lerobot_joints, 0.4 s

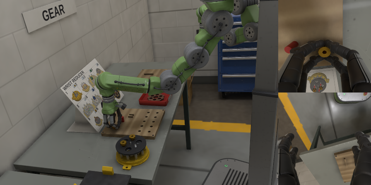R joints 31 -38 94 62 105 165 -16, 377 -372 144, 0 0 -100, 0 100 0, 126, tips 18 -74 147, 18 74 147, -18 74 147, -18 -74 147. L joints 35 34 1 70 131 133 14, 513 500 18, 0 0 -100, -14 99 0, 0, tips 19 6 146, 18 -7 146, -18 -7 146, -18 6 146. Torso joints 762. Base. Camera -330 1333 761, 55 -71 -44, -82 -56 -14
{"right_j1.pos": 30.7, "right_j2.pos": -37.9, "right_j3.pos": 94.4, "right_j4.pos": 61.9, "right_j5.pos": 104.8, "right_j6.pos": 165.0, "right_j7.pos": -15.9, "right_grip.pos": 100, "right_thumb_x.pos": 18.4, "right_thumb_y.pos": -73.8, "right_thumb_z.pos": 146.7, "right_index_x.pos": 18.4, "right_index_y.pos": 73.7, "right_index_z.pos": 146.7, "right_middle_x.pos": -18.4, "right_middle_y.pos": 73.7, "right_middle_z.pos": 146.7, "right_ring_x.pos": -18.4, "right_ring_y.pos": -73.7, "right_ring_z.pos": 146.7, "left_j1.pos": 35.0, "left_j2.pos": 34.4, "left_j3.pos": 1.3, "left_j4.pos": 69.7, "left_j5.pos": 131.0, "left_j6.pos": 133.3, "left_j7.pos": 14.2, "left_grip.pos": 0, "left_thumb_x.pos": 19.1, "left_thumb_y.pos": 6.0, "left_thumb_z.pos": 145.6, "left_index_x.pos": 18.4, "left_index_y.pos": -7.4, "left_index_z.pos": 145.6, "left_middle_x.pos": -18.4, "left_middle_y.pos": -6.8, "left_middle_z.pos": 145.5, "left_ring_x.pos": -18.4, "left_ring_y.pos": 5.9, "left_ring_z.pos": 145.8, "t1.pos": 762.4, "forward.pos": 0.0, "left.pos": 0.0, "turn_left.pos": 0.0}

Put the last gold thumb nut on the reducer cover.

{"right_j1.pos": 30.8, "right_j2.pos": -38.0, "right_j3.pos": 94.4, "right_j4.pos": 61.9, "right_j5.pos": 104.8, "right_j6.pos": 165.0, "right_j7.pos": -16.0, "right_grip.pos": 100, "right_thumb_x.pos": 18.4, "right_thumb_y.pos": -73.8, "right_thumb_z.pos": 146.7, "right_index_x.pos": 18.4, "right_index_y.pos": 73.6, "right_index_z.pos": 146.7, "right_middle_x.pos": -18.4, "right_middle_y.pos": 73.6, "right_middle_z.pos": 146.7, "right_ring_x.pos": -18.4, "right_ring_y.pos": -73.6, "right_ring_z.pos": 146.7, "left_j1.pos": 35.1, "left_j2.pos": 33.6, "left_j3.pos": 7.2, "left_j4.pos": 71.4, "left_j5.pos": 121.2, "left_j6.pos": 146.5, "left_j7.pos": 4.9, "left_grip.pos": 0, "left_thumb_x.pos": 18.1, "left_thumb_y.pos": -1.0, "left_thumb_z.pos": 142.6, "left_index_x.pos": 18.4, "left_index_y.pos": 3.5, "left_index_z.pos": 140.9, "left_middle_x.pos": -18.4, "left_middle_y.pos": 4.3, "left_middle_z.pos": 140.6, "left_ring_x.pos": -18.4, "left_ring_y.pos": -5.1, "left_ring_z.pos": 140.8, "t1.pos": 762.5, "forward.pos": 0.0, "left.pos": 0.0, "turn_left.pos": 0.0}
